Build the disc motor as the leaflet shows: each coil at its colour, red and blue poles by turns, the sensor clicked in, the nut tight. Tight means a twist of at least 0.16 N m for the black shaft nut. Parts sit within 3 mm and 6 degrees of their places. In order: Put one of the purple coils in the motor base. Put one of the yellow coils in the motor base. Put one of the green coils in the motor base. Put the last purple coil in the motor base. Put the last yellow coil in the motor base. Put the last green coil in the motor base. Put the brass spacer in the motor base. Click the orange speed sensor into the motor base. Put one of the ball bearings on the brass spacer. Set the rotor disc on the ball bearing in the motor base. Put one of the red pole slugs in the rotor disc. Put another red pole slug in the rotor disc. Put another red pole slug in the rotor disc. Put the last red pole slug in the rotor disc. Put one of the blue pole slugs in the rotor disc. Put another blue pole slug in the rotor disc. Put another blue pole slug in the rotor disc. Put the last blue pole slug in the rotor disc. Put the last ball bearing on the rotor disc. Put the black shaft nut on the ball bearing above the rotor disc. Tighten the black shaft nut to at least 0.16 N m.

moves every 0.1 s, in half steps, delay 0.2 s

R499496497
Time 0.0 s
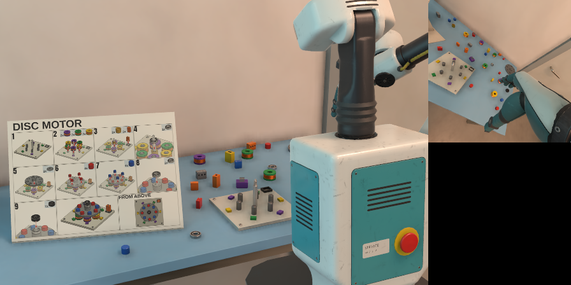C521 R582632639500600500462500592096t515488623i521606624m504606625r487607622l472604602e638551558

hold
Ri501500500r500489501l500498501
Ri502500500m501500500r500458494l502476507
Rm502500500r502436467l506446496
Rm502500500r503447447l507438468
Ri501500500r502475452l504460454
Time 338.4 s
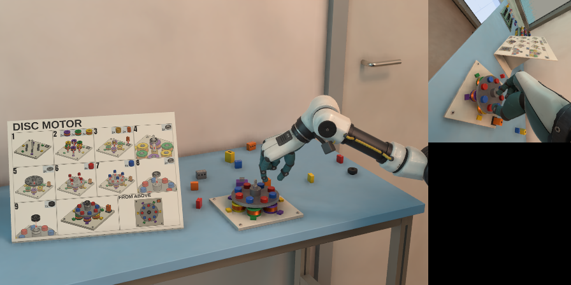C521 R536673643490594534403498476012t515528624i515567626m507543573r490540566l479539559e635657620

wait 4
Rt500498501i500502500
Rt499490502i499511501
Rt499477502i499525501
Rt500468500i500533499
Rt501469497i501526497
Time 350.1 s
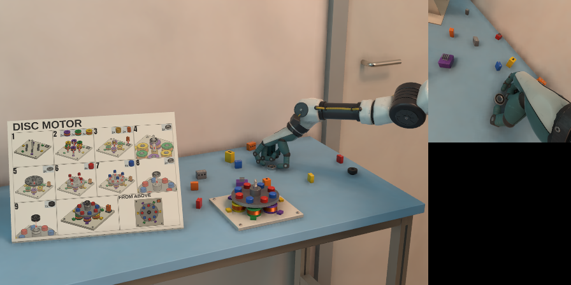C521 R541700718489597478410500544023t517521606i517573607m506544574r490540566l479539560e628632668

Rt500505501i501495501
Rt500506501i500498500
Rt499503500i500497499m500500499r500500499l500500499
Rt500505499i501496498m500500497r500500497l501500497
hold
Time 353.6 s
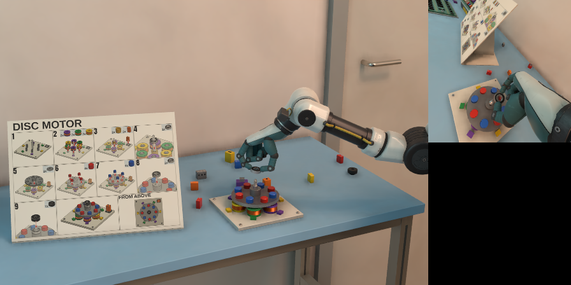C521 R525673649489597478411500545013t517528607i517566608m506544566r490542559l479540553e627651631

hold
R503496498
hold
hold
hold
hold
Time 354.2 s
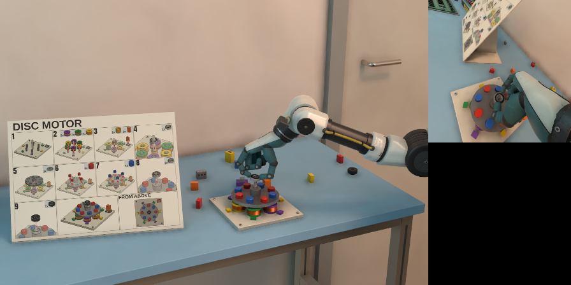C521 R525677647490597478411500545013t517528607i517566608m506544567r490541560l479541554e627651630

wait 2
R503496498498500501500
R504496499494500499500
R504498499494500499500
R502502499
R503508498
R503508498
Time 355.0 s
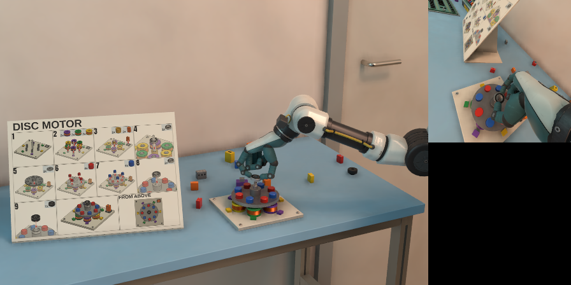C521 R525677647490596475411502545013t517528607i517566608m506544567r490541560l479541554e628651631

R502508499
R502506499
R502506499
R502506499
R500508497
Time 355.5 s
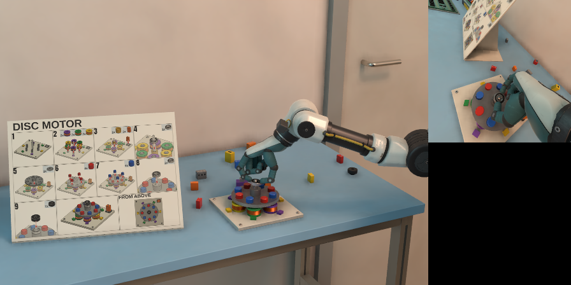C521 R525680647490596475411502545013t517528607i517566608m506544567r490541560l479541554e628652631

R502508496
R503504498
Ri501496498m500500501
Ri501495498m500499500
R503498498t500504499m500500499r500501499l500500499
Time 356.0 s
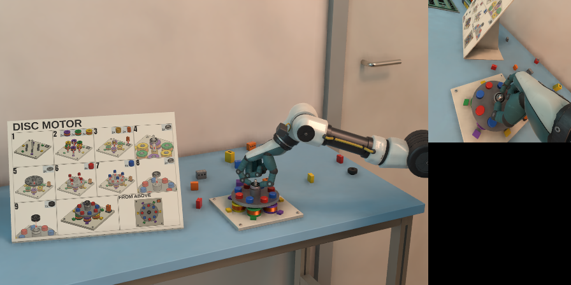C521 R525683647490596475411502545013t517528607i517567608m506544567r490541560l479541554e629652631

Ri501494497m500500497r500501498l500500498
Rt500502499i501497499m500500499r500500499l500500499
Rt500499500i500499500m500500501r500499501l500500501
Rt500498500i500502500m500500502
Rt499496501i499504500
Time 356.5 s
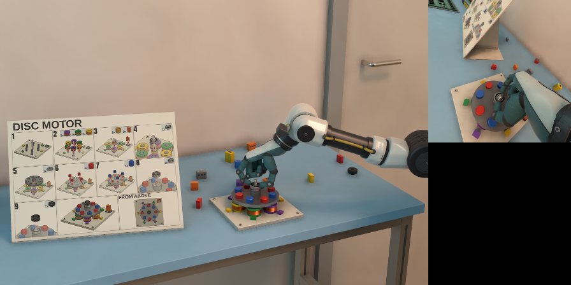C521 R525683647490596475411502545012t517528607i518567608m506544565r490542558l478541553e629652631

Rt500497500
Rt500498500
Rm500500503r500500502l501499502
Rt500499500m500499505r500499503l501498503
Ri500499500m500500505r500498503l501499504
Rm500500504r500499503l500499502
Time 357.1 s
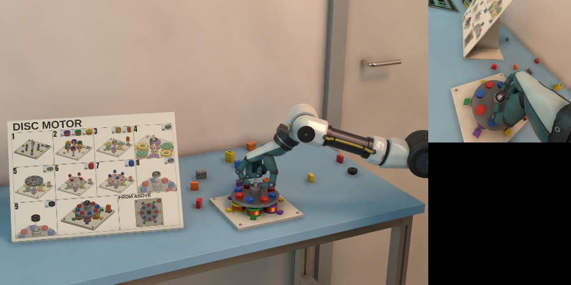C521 R525683647490596475411502545018t517525607i517571608m506544567r490541560l478540555e629652631

Rl500500502
R502494499m500500502r500500502
hold
Rr500501501
Rr500501501
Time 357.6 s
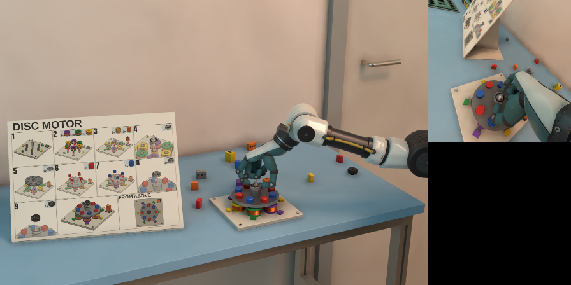C521 R525683647490596475411502545018t517524607i517570608m506544574r490540565l478539559e629652631

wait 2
R500484497
R502472496
R503462498
R502460499
R502458499
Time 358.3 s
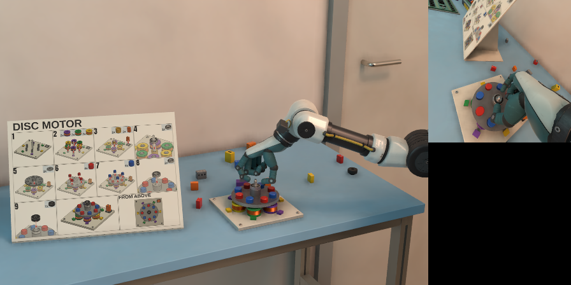C521 R525680647490596475411502545018t517524607i517570608m506544574r490540566l478539559e628652631

R502464499
R502476499
hold
hold
hold
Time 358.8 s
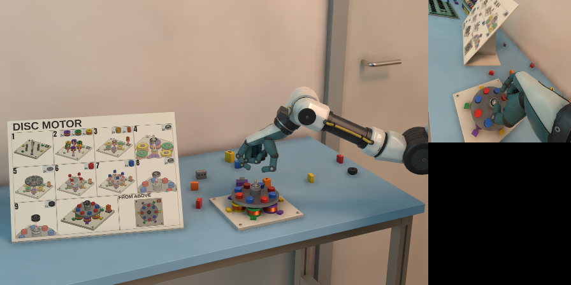C521 R525672647490596475411502545018t517524607i517570608m506544574r490540566l478539559e626651632

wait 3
Rt500499501i500501502
Rt500494508i498508510
Rt501482516i498522516
Rt501472516i499529514
Rt499472509i500523507
Rt498480501i501511501
Rt497491499i500506499
Rt498496499
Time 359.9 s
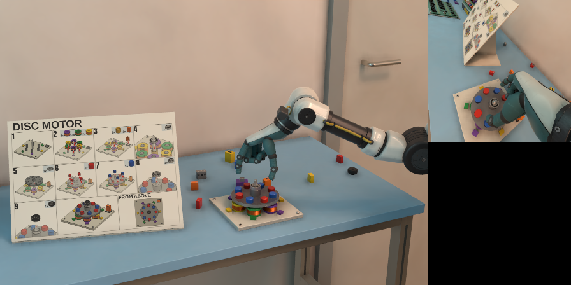C521 R525672647490596475411502545060t518497625i515600625m506544574r490540566l478539559e626650632

hold
hold
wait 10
R512498506500506500500t500517502i500488501
R525498514500510497500
R536500523502514496500t500515501i500487501
